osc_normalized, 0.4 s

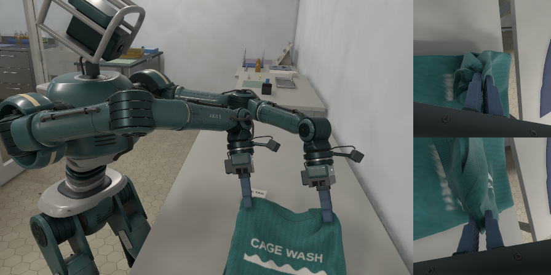R 512 44 1016, 38 -34 -86, 29 -84 45, 11. L 694 99 1018, 38 -33 -86, 2 -93 37, 5. Base. Camera 789 -610 1468, -49 79 -37, 84 54 3

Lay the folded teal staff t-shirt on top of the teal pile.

[-0.046, 0.155, -0.165, 0.125, 0.051, -0.007, 0.87, -0.045, 0.155, -0.164, 0.125, 0.052, -0.008, 1.00, 0.000, 0.000, 0.000]
